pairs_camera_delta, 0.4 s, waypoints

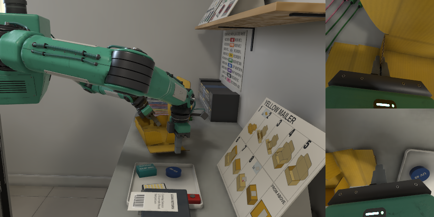R 57 158 1050, -5 95 31, 26 32 -91, 0. L -24 76 1402, 59 72 37, 28 26 -93, 2. Base. Camera 457, 3 -97 -25

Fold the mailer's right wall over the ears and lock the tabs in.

R: position x=-10 y=-14 z=+30 rotation rx=+13.8 ry=-0.4 rz=+2.5 | L: position x=+1 y=+13 z=+2 rotation rx=-0.4 ry=+0.4 rz=-0.6 grip=-2 | base forward=+0 left=+0 turn_left=+0.0
